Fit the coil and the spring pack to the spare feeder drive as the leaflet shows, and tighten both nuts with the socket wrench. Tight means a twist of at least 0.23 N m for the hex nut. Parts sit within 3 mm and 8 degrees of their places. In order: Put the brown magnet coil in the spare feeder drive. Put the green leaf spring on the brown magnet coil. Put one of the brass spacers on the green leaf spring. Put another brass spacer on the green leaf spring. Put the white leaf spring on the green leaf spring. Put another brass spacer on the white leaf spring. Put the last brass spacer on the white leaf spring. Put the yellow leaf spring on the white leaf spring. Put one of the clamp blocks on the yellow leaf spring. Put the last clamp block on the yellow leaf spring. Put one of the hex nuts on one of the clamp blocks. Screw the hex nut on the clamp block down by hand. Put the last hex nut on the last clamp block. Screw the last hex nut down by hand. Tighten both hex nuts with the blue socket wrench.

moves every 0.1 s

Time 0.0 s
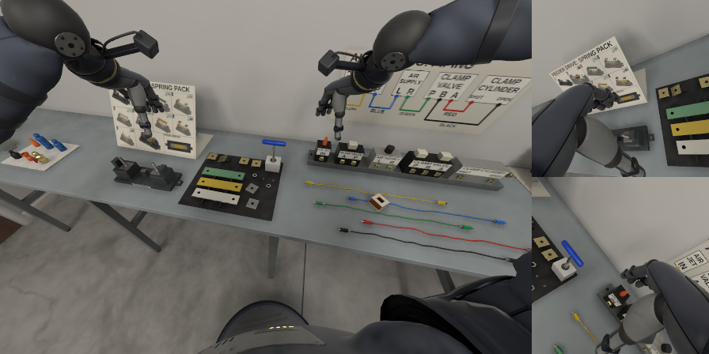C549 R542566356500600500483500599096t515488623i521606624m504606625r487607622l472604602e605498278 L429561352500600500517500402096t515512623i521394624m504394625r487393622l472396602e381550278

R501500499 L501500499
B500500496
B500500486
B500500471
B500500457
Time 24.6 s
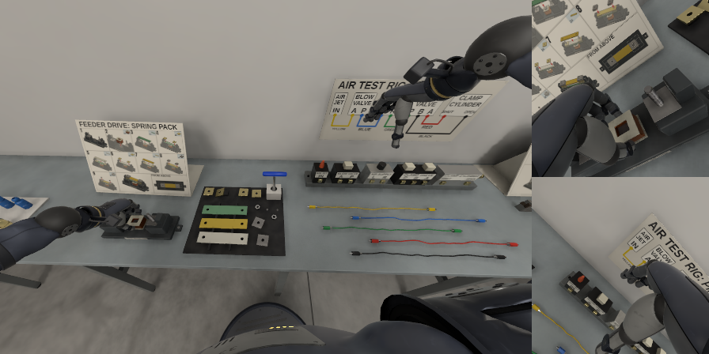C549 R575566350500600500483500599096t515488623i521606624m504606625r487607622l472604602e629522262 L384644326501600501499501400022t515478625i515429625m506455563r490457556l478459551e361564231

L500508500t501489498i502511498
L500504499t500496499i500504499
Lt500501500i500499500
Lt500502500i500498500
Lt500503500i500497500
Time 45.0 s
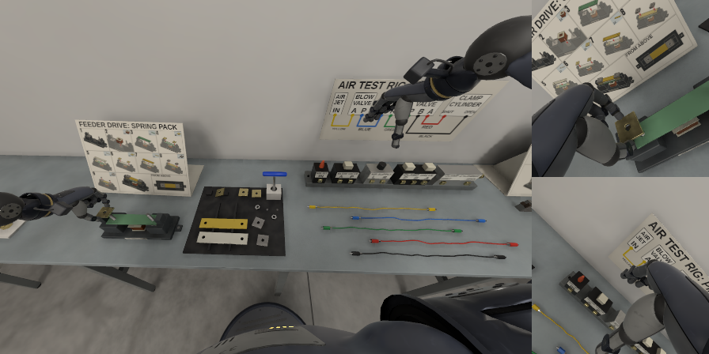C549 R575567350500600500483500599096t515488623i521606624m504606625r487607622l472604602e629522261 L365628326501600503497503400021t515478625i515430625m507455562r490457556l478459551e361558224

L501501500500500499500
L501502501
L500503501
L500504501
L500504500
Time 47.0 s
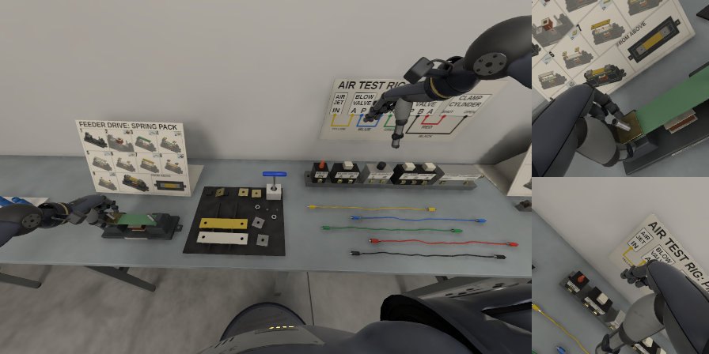C549 R575566350500600500483500599096t515488623i521606624m504606625r487607622l472604602e629522262 L366638327502600504497504400024t515480625i515428626m507455562r490457556l478459551e361561228

Lt500508500i500492500m500501505r500500503l500501503
Lt500509500i500494500m500502507r500501503
Lt500505500m500501508r500502507l501502506
Lt501500500m500500507r500501504l500501503
hold
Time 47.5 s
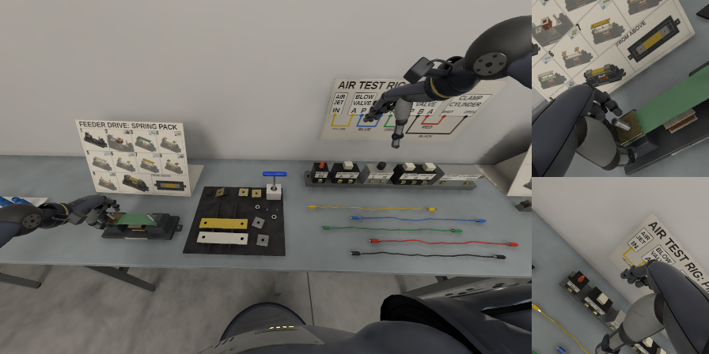C549 R575566350500600500483500599096t515488623i521606624m504606625r487607622l472604602e629522262 L366639327502600504497504400034t515488625i515421626m507456571r490459562l479461556e361561228

Lt500498500r500500502l500500502
Lm500500502
Lt500499500r500500502
Lr500500502l501500502
L500498500r500500502
L500492500
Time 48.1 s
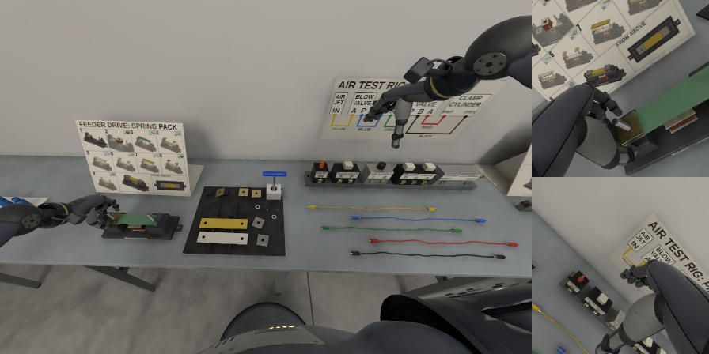C549 R575566350500600500483500599096t515488623i521606624m504606625r487607622l472604602e629522262 L366638327502600504497504400032t515486625i515421626m507456575r490459565l479461559e361561227

L502486500500500499500
L512484504500500498500r500501501
L523486509500500496500
L536491515500500494500
L545496519499500493500e501503521
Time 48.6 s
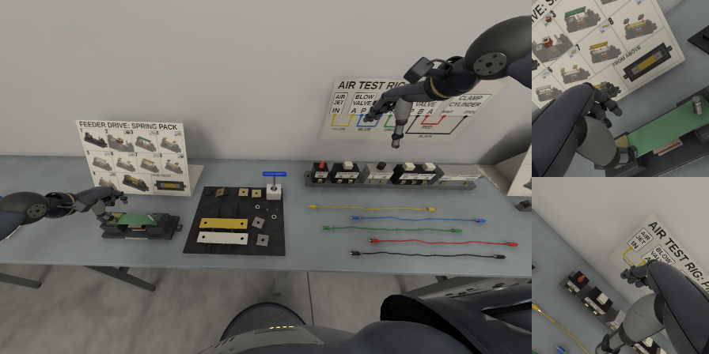C549 R575566350500600500483500599096t515488623i521606624m504606625r487607622l472604602e629522262 L375632330508600504498504400032t515486625i515421626m507456575r490460566l479461559e361561229

L551498521499501492500e502504524
L551498521500501492500
L550501520500500492500
L549502520500500492500
L550506520500500492500
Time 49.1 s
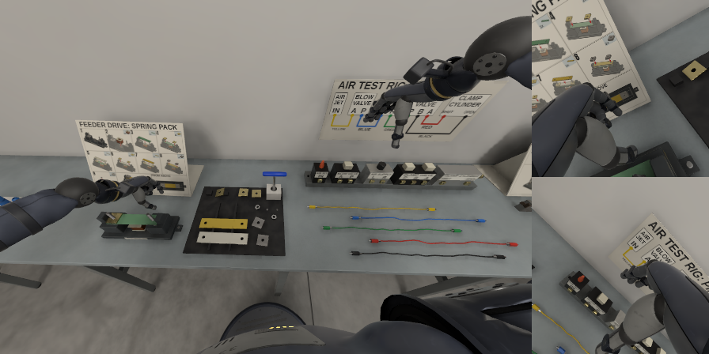C549 R575567350500600500483500599096t515488623i521606624m504606625r487607622l472604602e629522262 L405632342523597503498503400032t515486625i515421626m507456575r490460566l479461559e363565243

L550510520500500492500
L549512520500500492500
L548512520500500492500
L548511521500500492500e517516531
L547511522500500492500e520516532
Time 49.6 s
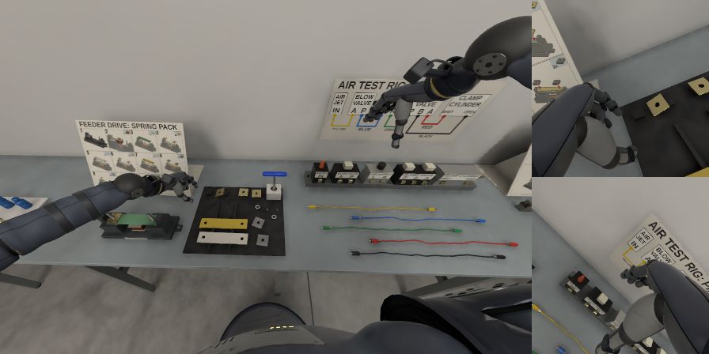C549 R575567350500600500483500599096t515488623i521606624m504606625r487607622l472604602e629522262 L430637352536593502498503400032t515486625i515421626m507456575r490460566l479461559e371574260

L542511527500500493500e523516532
L535512529500500493500e524515530
L522513521
L510514511501500498500
L502509504
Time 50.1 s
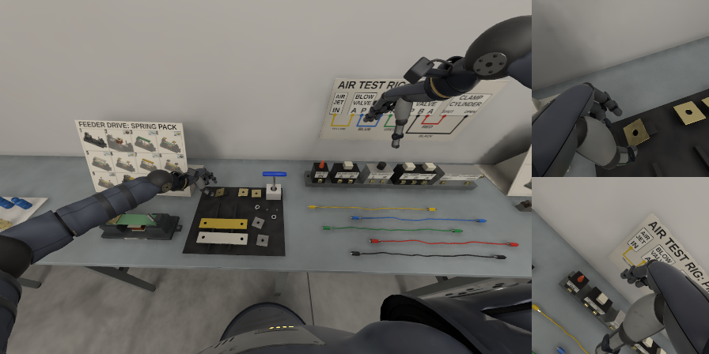C549 R575567350500600500483500599096t515488623i521606624m504606625r487607622l472604602e628522261 L446645364545589502498503400032t515486625i515421626m507456575r490460566l479461559e381581273

L500503500
hold
hold
L502505500500500499500
L504510500500500498500
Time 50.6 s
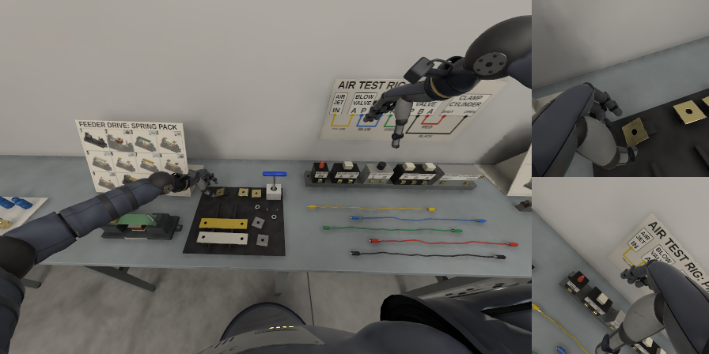C549 R575566350500600500483500599096t515488623i521606624m504606625r487607622l472604602e628522262 L446646364546589502498503400032t515486625i515421626m507456575r490460566l479461559e382582273

L506513500
L506512500
L506511500
L504508501
L502504500
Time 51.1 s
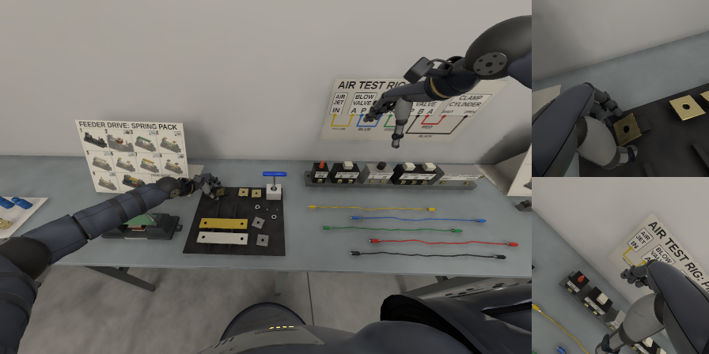C549 R575566350500600500483500599096t515488623i521606624m504606625r487607622l472604602e629522262 L449652364547588502498503400032t515486625i515421626m507456575r490460566l479461559e384586274

hold
hold
Lt500496500i501505500
Lt500495500
Lt500495500i500506500
Lt500495500i500506500
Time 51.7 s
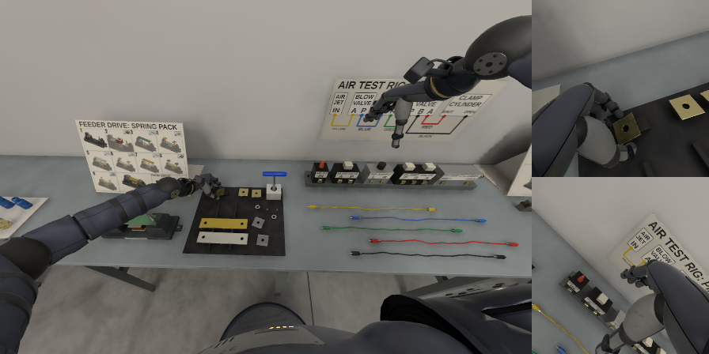C549 R575566350500600500483500599096t515488623i521606624m504606625r487607622l472604602e629522262 L449652364547588502498503400027t515482625i515425626m507456575r490460566l479461559e385586274

Lt500496500i500506500
Lt500496500i500507500
Lt500499499i500503499
Lt500494498i501507498m500500498r500500499l500500499
Lt500489498i501510497m500500497r500500497l500500497
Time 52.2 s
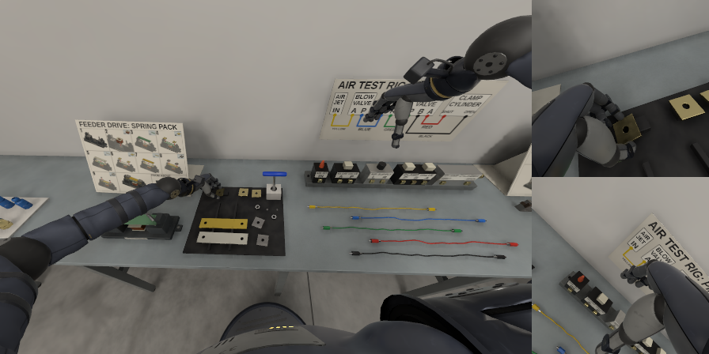C549 R575566350500600500483500599096t515488623i521606624m504606625r487607622l472604602e629522262 L449652364547588502498503400022t515480624i515430625m507456574r490460566l479461559e385586274

Lt501487498i501511498
Lm500500497r500500497
Lm500500497r500500497l501499498
Li502512497m500500497r500500497l501499498
Lm500500497r500500497l501499498
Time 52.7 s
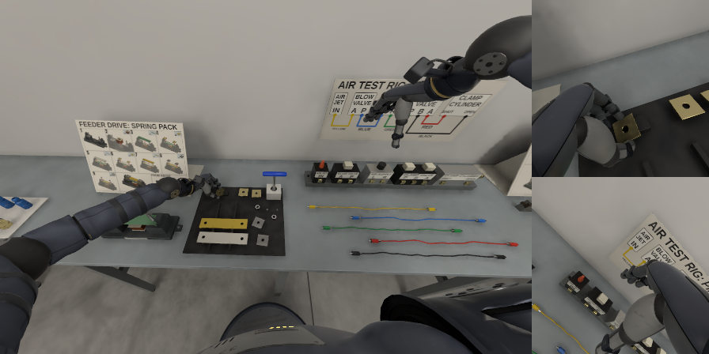C549 R575566350500600500483500599096t515488623i521606624m504606625r487607622l472604602e629522262 L449652364547588502498503400020t515478624i515430626m507456569r490460561l479460555e385586274

Lm500500497r500500497l500500498
hold
Lm500500497r500499497l500500498
L500498500
L499492499m500500497l500499498
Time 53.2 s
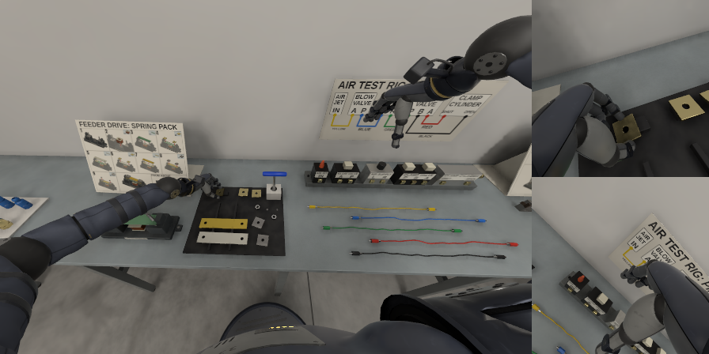C549 R575566350500600500483500599096t515488623i521606624m504606625r487607622l472604602e629522262 L449651364547588502498503400020t515479624i515431625m507456565r491459557l479460552e385586274

L496485497
L488481491500500503500m500499498r499499499
L480480484500500505500
L471479476500500507500
L465480470500499509500r500498499l500499500e474478471
